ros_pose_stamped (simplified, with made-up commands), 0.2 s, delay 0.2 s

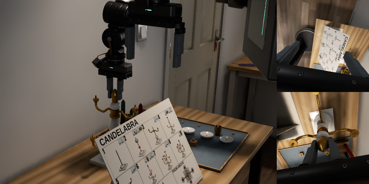R 558 -167 1059, 0 0 -100, 91 -42 0, 27. L 420 295 1307, 0 0 -100, 87 -50 0, 110. Camera 399 1167 1507, 5 -95 -31, -100 -7 3
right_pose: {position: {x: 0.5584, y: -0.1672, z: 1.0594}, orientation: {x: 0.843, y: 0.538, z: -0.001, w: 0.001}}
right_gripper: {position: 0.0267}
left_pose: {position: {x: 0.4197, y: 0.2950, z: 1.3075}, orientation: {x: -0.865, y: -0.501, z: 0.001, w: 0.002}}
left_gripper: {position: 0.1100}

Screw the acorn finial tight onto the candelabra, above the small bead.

right_pose: {position: {x: 0.5567, y: -0.1683, z: 1.0592}, orientation: {x: 0.994, y: 0.109, z: -0.001, w: 0.001}}
right_gripper: {position: 0.0166}
left_pose: {position: {x: 0.4192, y: 0.2944, z: 1.3076}, orientation: {x: -0.865, y: -0.501, z: 0.000, w: 0.003}}
